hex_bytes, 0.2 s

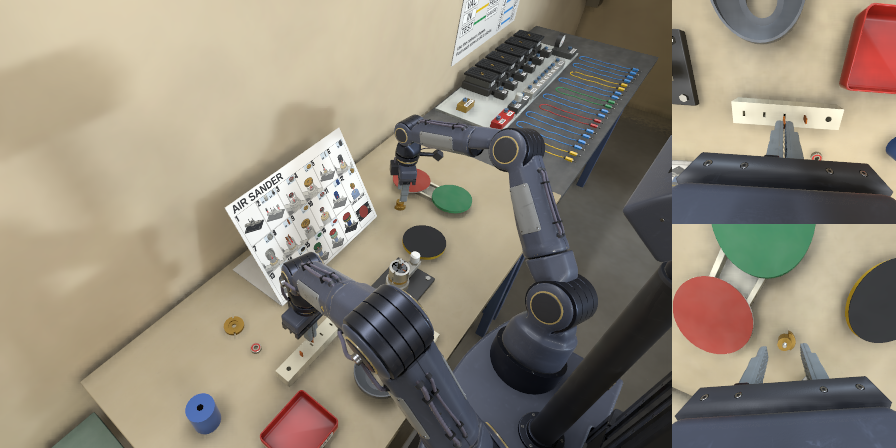R 197 907 1016, 0 100 0, 2 0 -100, 46. L -66 892 519, 0 100 0, -65 0 -76, 2. Base. Camera 969, -1 72 70, 100 1 0

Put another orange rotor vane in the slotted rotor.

80080080080080080094882570A66F800800800FF6800800800
